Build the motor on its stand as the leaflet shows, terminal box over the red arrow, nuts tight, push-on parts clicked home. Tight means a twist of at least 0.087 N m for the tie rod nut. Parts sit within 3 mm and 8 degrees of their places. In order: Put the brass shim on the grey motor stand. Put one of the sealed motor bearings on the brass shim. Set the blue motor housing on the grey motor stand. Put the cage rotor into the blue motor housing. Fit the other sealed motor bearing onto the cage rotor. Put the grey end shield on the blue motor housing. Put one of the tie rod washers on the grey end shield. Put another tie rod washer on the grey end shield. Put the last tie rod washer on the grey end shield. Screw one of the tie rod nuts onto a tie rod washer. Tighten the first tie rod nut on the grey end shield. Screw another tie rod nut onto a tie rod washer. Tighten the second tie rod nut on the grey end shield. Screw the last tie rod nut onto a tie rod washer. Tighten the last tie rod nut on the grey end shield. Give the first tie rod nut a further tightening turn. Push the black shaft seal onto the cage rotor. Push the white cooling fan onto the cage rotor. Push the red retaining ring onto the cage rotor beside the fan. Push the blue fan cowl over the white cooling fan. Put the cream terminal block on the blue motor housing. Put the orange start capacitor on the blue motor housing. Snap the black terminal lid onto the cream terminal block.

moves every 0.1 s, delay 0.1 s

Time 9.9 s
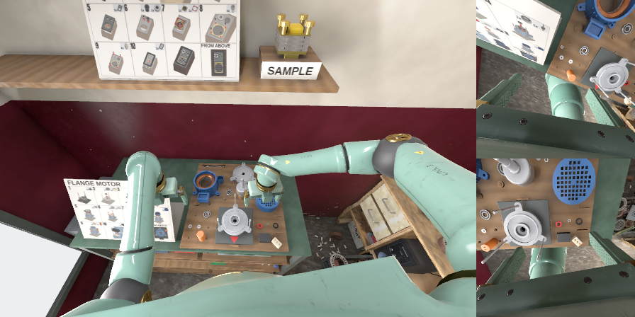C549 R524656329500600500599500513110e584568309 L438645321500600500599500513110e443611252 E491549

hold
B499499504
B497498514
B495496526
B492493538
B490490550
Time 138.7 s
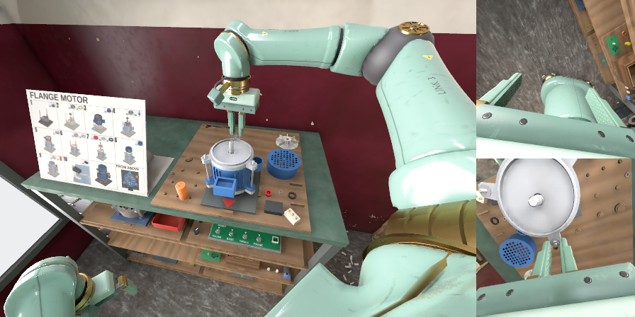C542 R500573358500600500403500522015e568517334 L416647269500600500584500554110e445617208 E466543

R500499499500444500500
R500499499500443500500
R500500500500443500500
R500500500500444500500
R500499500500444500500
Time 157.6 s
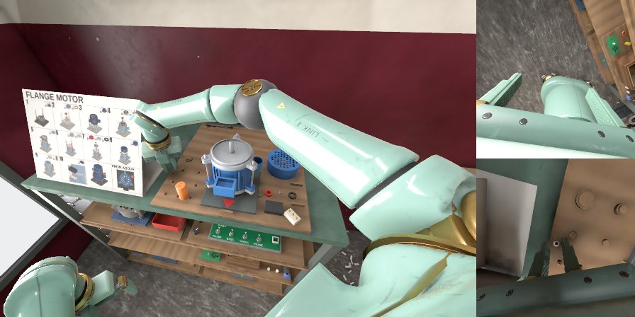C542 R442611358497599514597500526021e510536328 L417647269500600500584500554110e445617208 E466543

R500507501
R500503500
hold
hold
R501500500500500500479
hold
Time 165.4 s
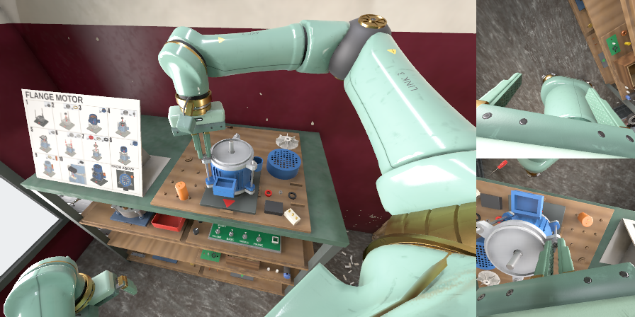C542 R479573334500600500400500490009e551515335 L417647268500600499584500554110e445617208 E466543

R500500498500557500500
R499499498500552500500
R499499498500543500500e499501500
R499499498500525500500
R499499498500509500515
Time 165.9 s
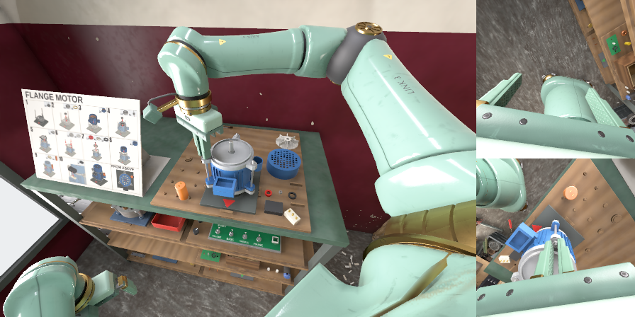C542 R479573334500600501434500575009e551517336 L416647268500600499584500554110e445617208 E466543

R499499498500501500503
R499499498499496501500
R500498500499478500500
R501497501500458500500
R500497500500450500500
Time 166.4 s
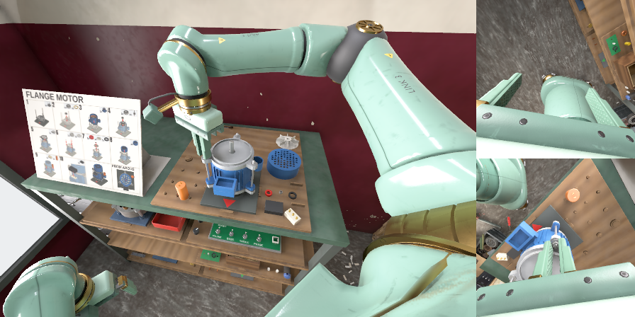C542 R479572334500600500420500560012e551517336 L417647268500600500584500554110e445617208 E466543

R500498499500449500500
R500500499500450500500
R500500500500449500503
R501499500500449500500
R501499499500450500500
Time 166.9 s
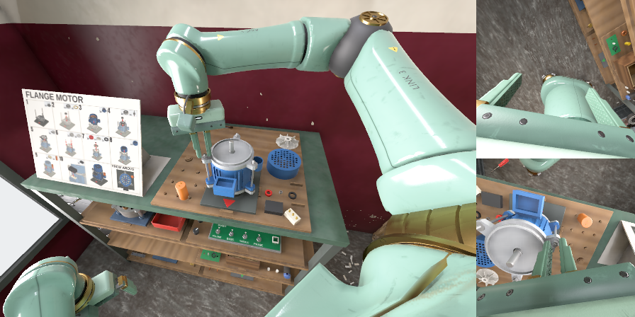C542 R479572334500600500406500467015e551514335 L417647268500600500584500554110e445617208 E466543

R500499499500449500500
R500499500499449500500
R500500500499449500500
R500500500500449500500
R500499499500449500500
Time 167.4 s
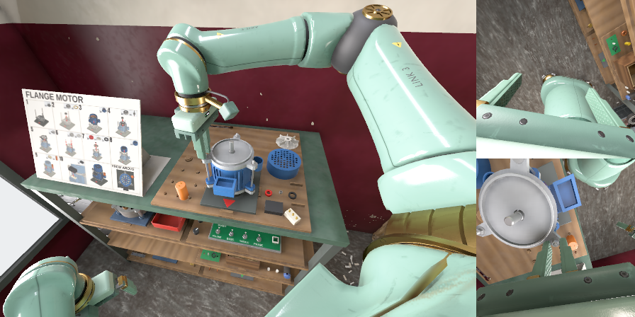C542 R479572334500600500475500403015e551512334 L417647268500600500584500554110e445617208 E466543

R500499499500449500500
R501501500500450500500
R501503500499453500500
R500502500499471500500
R500500499500491500485
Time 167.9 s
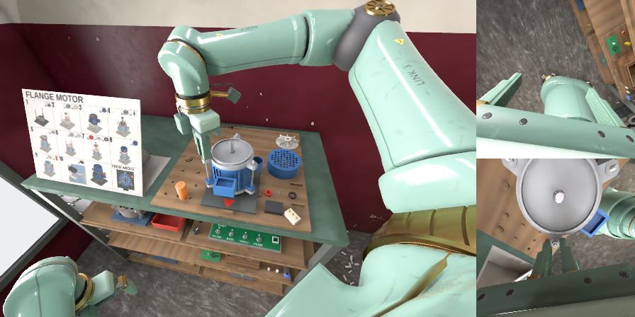C542 R479573334500600500562500421015e551511334 L417647269500600500584500554110e445617208 E466543

hold
hold
hold
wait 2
R500499499500522500500
R500500499500543500500e499500500
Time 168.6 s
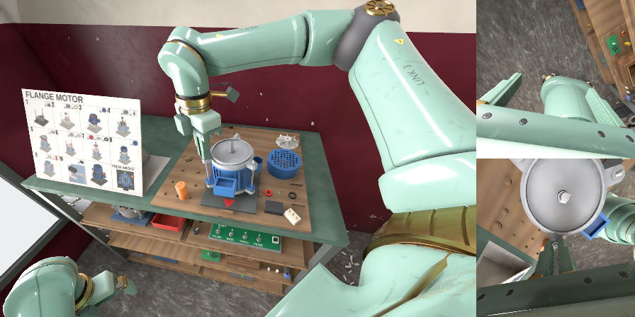C542 R479573334500600500560500420009e551511333 L417647268500600500584500554110e445617208 E466543

R500500499500550500500
R500499499501550500500
R500499499500551500500
R500500499500551500500
R500500499500551500500
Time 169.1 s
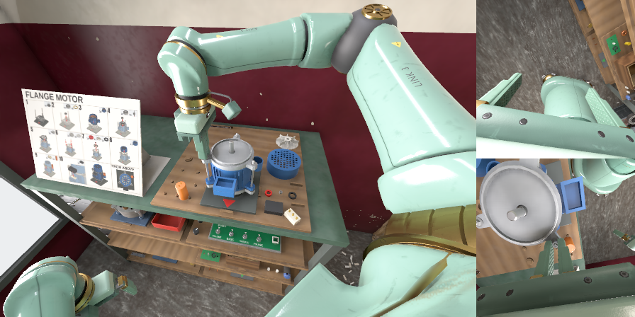C542 R479573334500600500468500405009e550512334 L417647268500600499584500554110e445617208 E466543

R500500499500550500500
R500499498501550500500
R500499498501551500500
R500499498500551500500
R500499498500551500500
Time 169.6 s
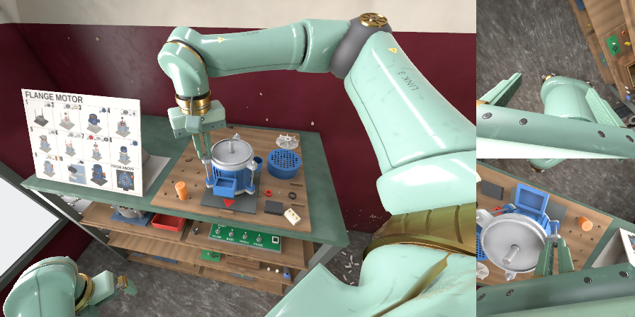C542 R479573334500600501403500474009e551515335 L417647268500600499584500554110e445617208 E466543

R500499498500550500500e499503501
R500499498500551500500
R499499498500551501500
R499499498500547501500
R499499498499529500500
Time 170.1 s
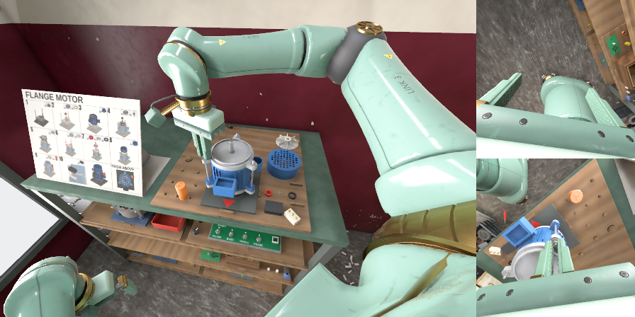C542 R479573334500600501424499565009e551517336 L416647268500600499584500554110e445617208 E466543

R499499498499510500514
R499499498500501501503
R499499498500496501500
R500498500499478500500
R501497501499459500500
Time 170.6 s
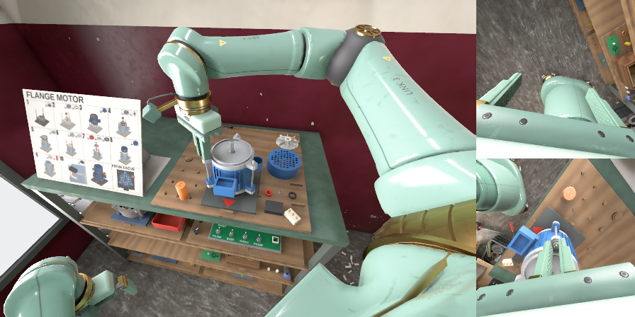C542 R479573334500600500431500572012e551518336 L417647269500600500584500554110e445617208 E466543

R500497500500450500500
R500498499500449500500
R500499499500449500500
R501500500500449500503e501491497
R501500500500449500500
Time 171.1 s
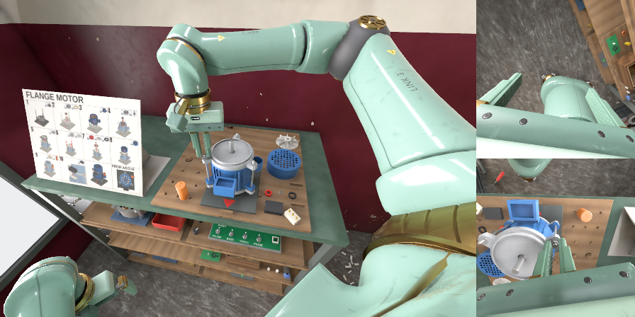C542 R479572334500600500401500486013e551516335 L417647269500600500584500554110e445617208 E466543

R500499499500449500500
R500500499500449500500
R500500500500450500500
R500499500500450500500
R500499500500449500500
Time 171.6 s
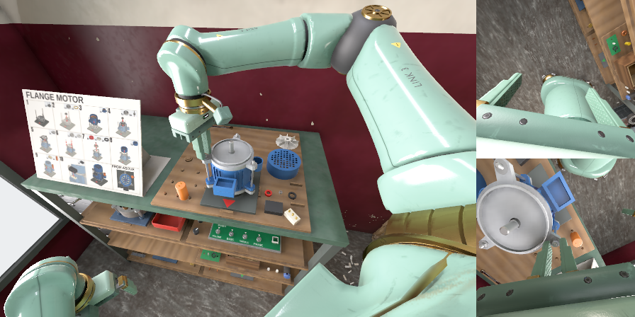C542 R479572334500600501456501410015e550513334 L416647269500600499584500554110e444617208 E466543

R500499499499449500500
R501500499499449500500
R501501500500449500500
R500502500500453500500
R500502499500471500500
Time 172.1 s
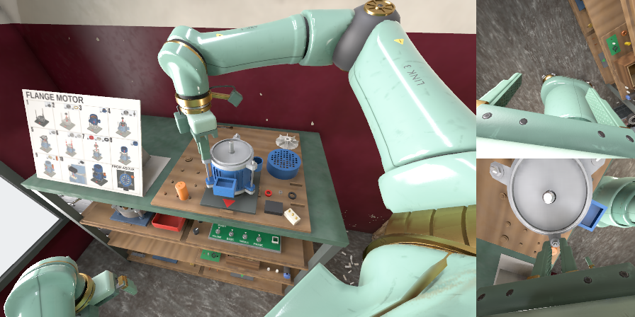C542 R479573334500600500550500414015e550511334 L416647269500600500584500554110e444617208 E466543

R500501500500490500485
hold
hold
hold
hold
hold
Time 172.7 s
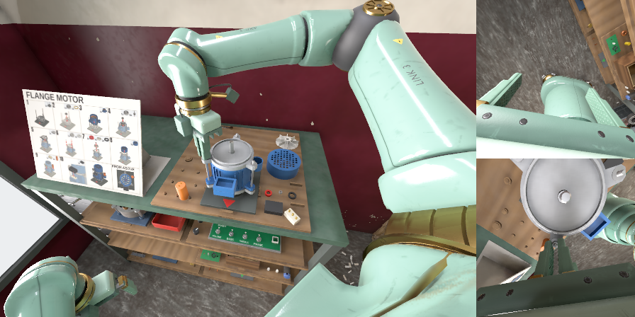C542 R479573334500600500564500424009e550511334 L417647269500600500584500554110e444617208 E466543

R500499500500522500500
R500499500500544500500
R501499500501550500500
R501499499501550500500
R501499499500551500500
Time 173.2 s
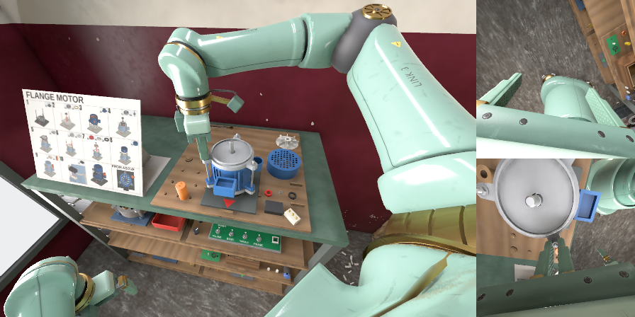C542 R479573334500600500507500400009e551512334 L417647269501600500584500554110e445617208 E466543

R501499499500551500500e500500500
R501499499500551500500
R501499499500550500500
R500499498500551500500
R500499498500550500500
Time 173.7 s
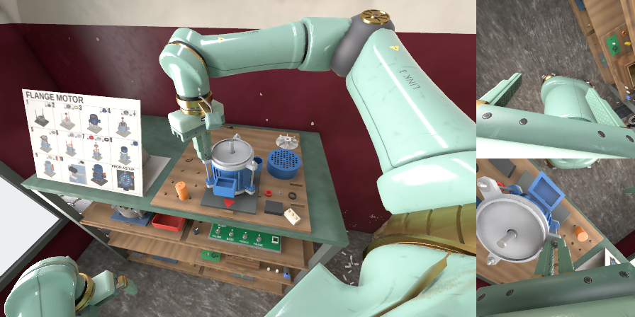C542 R479573335500600500421500439009e551514334 L417647269500600499584500554110e444617208 E466543

R500499498500550499500
R500499498500551499500
R500499498500551500500
R500499498500551500500
R500499498500550500500
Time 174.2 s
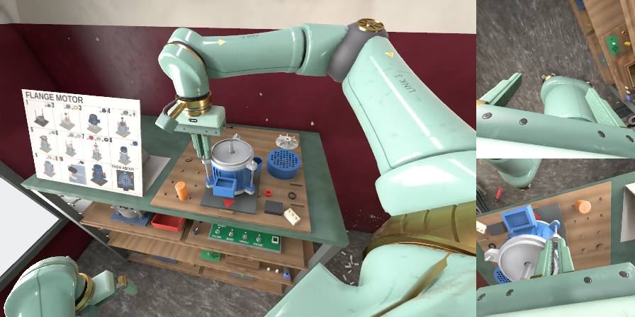C542 R479573335500600501405500532009e551517335 L416647269500600499584500554110e444617208 E466543

R499499498500547500500
R499499498500529500500
R499499498500509501514
R499499498500501501503
R499499499500496500500
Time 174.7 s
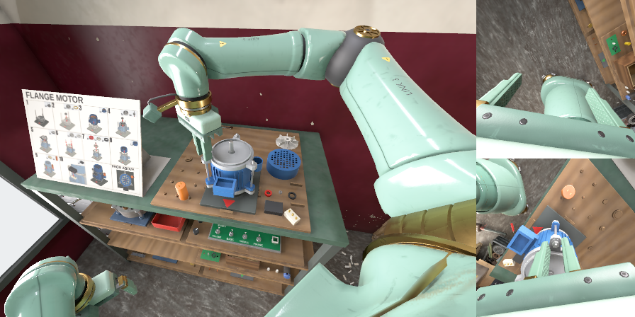C542 R479573334500600501436499577022e551519336 L416647269500600500584500554110e444617208 E466543

R500498500500478500500
R501497500499459500500
R501497499499451500500
R500498499500449500500
R500499500500449500500
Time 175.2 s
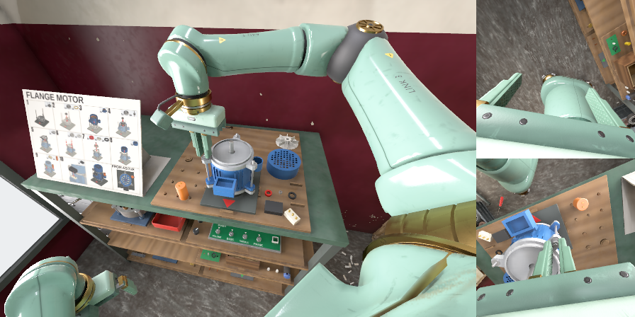C542 R479572334500600500403500525012e551517336 L416647269500600500584500554110e444617208 E466543

R500500500500449500503
R500500500500449500500e499492497
R500499499500450500500
R500499499500450500500
R501499499500449500500
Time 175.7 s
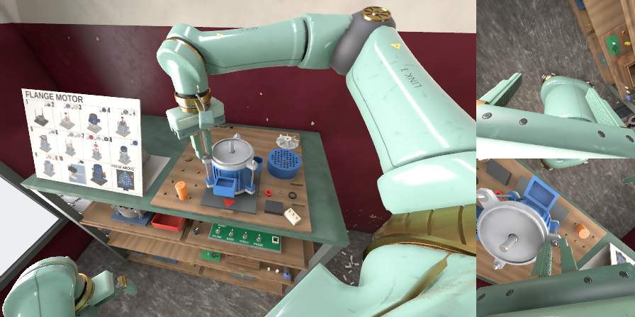C542 R479572334500600500426500433015e551513334 L417646268501600500584500554110e445617208 E466543

R501499500500449500500
R500500500499449500500
R500500500499450500500
R500500499500450500500
R500501499500449500500
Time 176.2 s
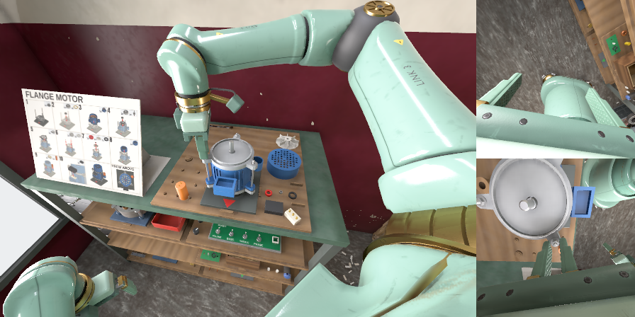C542 R479572334500600500514500401015e551511334 L417646268500600500584500554110e445617208 E466543

R500502500500452500500
R500502500500471500500
R501500500500491500485
hold
hold
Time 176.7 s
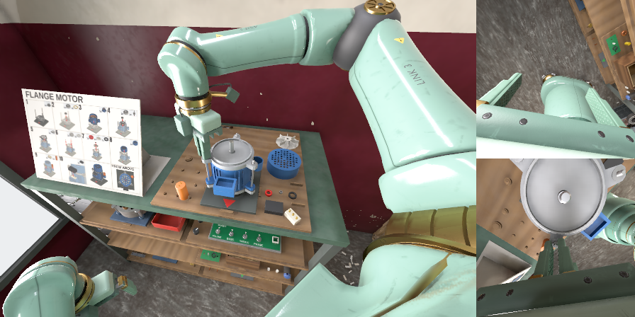C542 R479573334500600501564500423009e550511333 L417646268500600500584500554110e445617208 E466543

R500499499500500500500
hold
hold
R500499500500522500500
R500499500500544500500
R500499499500550500500
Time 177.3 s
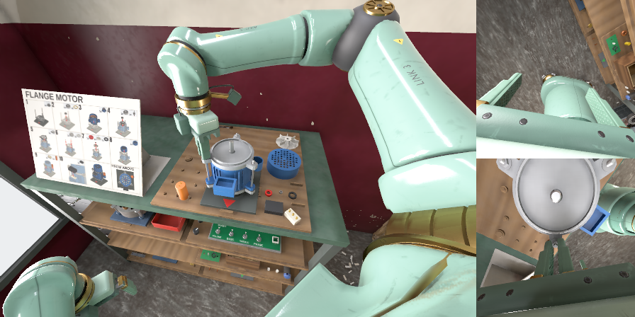C542 R479573334501600500545500410009e550511334 L417646268500600500584500554110e445617208 E466543

R500499499500551501500
R500499499501551501500e501502501
R500499499500550500500
R500499499500550500500
R500499499500551500500
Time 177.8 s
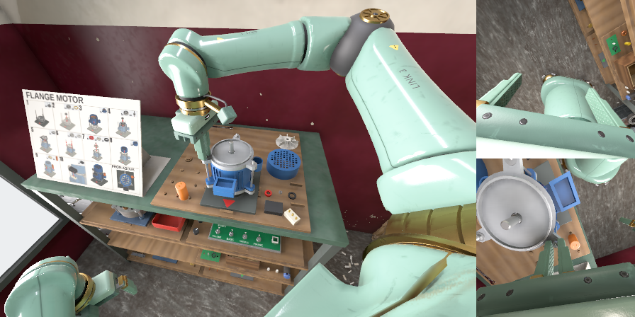C542 R479574335500600500451500413009e551513334 L416647269500600499584500554110e444617208 E466543

R500499498500551500500
R500499498500551500500
R500499498500551500500e501500500
R500499498500551500500
R500499498500551500500
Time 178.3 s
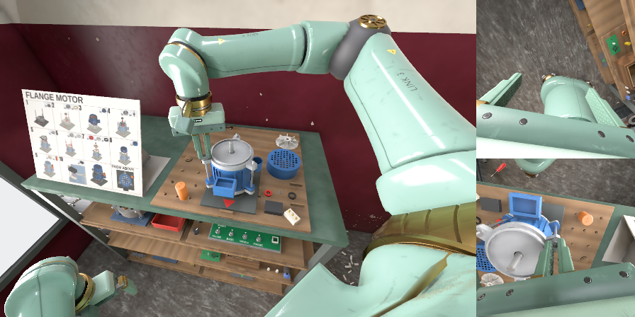C542 R479574335500600500400500493009e551515335 L416647269500600499584500554110e444617208 E466543

R500499498500550500500
R499499498500550500500
R499499498500547500500
R499499498500529500500
R499499498499510500514
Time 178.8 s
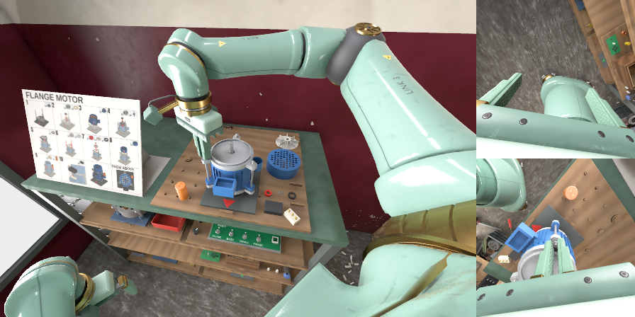C542 R479574334500600501433500575009e551518336 L416647269500600499584500554110e444617208 E466543

R499499498499501501503
R500499499500496501500
R501498500500478500500
R500497500500459500500
R500497500500450500500
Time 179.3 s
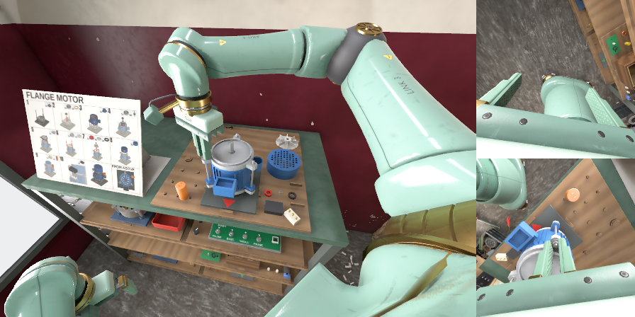C542 R479573334500600500420500560012e551518336 L416647269500600500584500554110e444617208 E466543

R500499499500449500500
R500500499500449500500
R500500500500449500503
R501499500500450500500
R501499499500450500500
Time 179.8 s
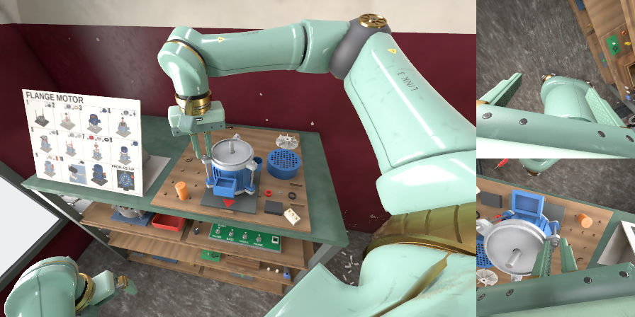C542 R479573334500600500406500467015e551515335 L416647269500600500584500554110e444617208 E466543

R500499500500449500500
R500499500500449500500
R500500499500450500500
R500500499500450500500
R500499500500449500500
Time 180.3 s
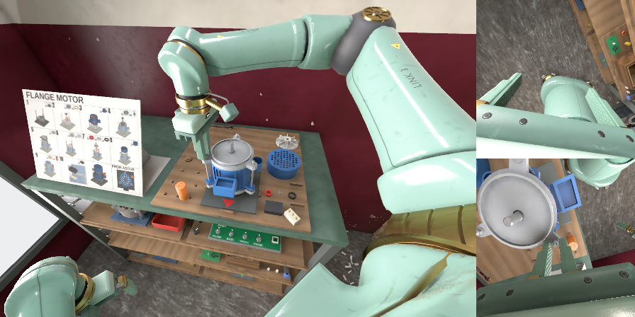C542 R479573334500600500475500403015e551513334 L416647269500600500584500554110e444617208 E466543

R500499500500449500500
R501501499500450500500
R501503499500453500500
R500502500500471500500
R500500500500490499485
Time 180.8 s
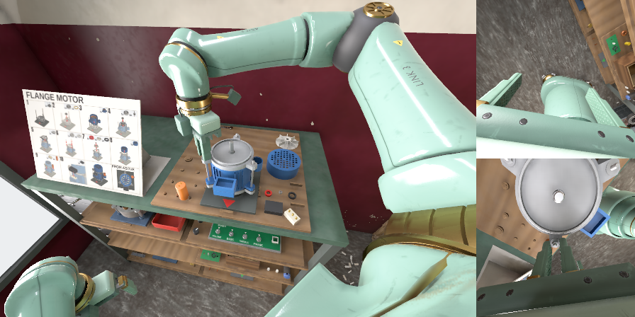C542 R479574334500600501562501421015e551512334 L416647269500600500584500554110e444617208 E466543

hold
R500499499500501500500
hold
hold
hold
R500499500500522500500
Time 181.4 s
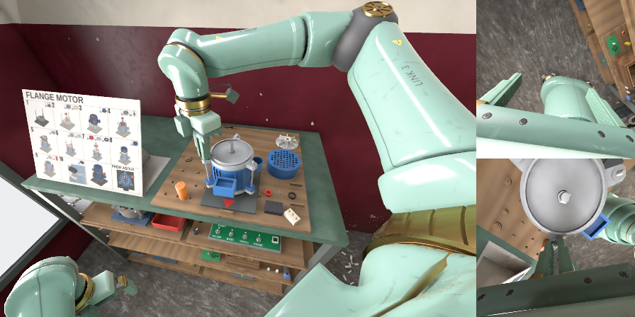C542 R479574334500600501564500423009e550511334 L416647269500600500584500554110e444617208 E466543

R500499500500543500500e501500500
R500499499500550501500
R500499499500551500500
R500499499500551500500
R500499499501550500500
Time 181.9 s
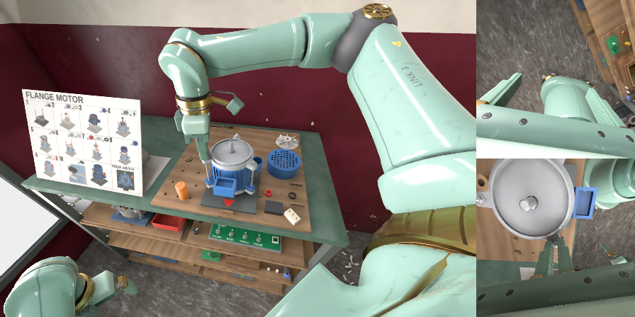C542 R479573334500600500497500400009e550512334 L417647269500600500584500554110e445617208 E466543

R500499499501551500500
R500499499500551500500
R500499499500550500500
R500499498500550500500
R500499498501550500500e501500500
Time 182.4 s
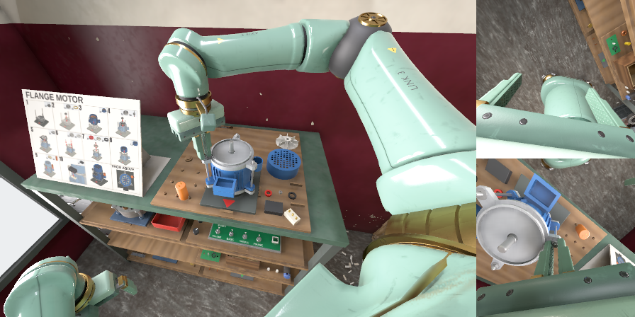C542 R479574334500600500415500447009e551515335 L417647269500600500584500554110e445617208 E466543

R500499498500551500500
R500499498500551500500
R500499498500550500500
R500499498500551500500
R499499498500547500500
